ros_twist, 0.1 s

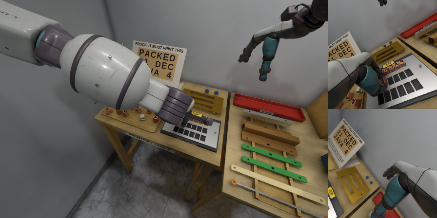R 685 -369 257, 0 0 -100, 100 0 0, 119, tips 21 -14 152, 30 130 154, 6 130 155. L 597 -114 49, 7 -7 -100, -93 35 -9, 5, tips 21 -40 153, 24 -75 155, 9 -56 79. Base. Head -3 46. Camera 243 -4 494, 70 -3 -72, -5 -100 0

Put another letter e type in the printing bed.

right_twist: {linear: {x: 0.000, y: 0.000, z: 0.000}, angular: {x: 0.00, y: 0.00, z: 0.00}}
right_gripper: {position: 0.119}
right_thumb: {thumb_x: 0.000, thumb_y: 0.000, thumb_z: 0.000}
right_index: {index_x: 0.000, index_y: 0.000, index_z: 0.000}
right_middle: {middle_x: 0.000, middle_y: 0.000, middle_z: 0.000}
left_twist: {linear: {x: 0.000, y: 0.000, z: 0.000}, angular: {x: 0.00, y: 0.00, z: 0.00}}
left_gripper: {position: 0.000}
left_thumb: {thumb_x: -0.007, thumb_y: 0.058, thumb_z: 0.011}
left_index: {index_x: -0.010, index_y: -0.060, index_z: 0.020}
left_middle: {middle_x: 0.000, middle_y: 0.000, middle_z: 0.000}
cmd_vel: {linear: {x: 0.000, y: 0.000}, angular: {z: 0.00}}
head: {pan: 0.00, tilt: 0.00}
